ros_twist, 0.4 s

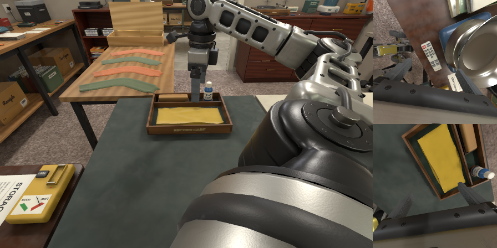R 301 -507 160, 0 0 -100, 32 -95 0, 110. L 327 234 192, 14 -1 -99, 99 0 14, 110. Base. Head -59 39. Camera 84 -73 411, 40 -67 -63, -86 -52 0

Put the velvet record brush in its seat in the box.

finished: true
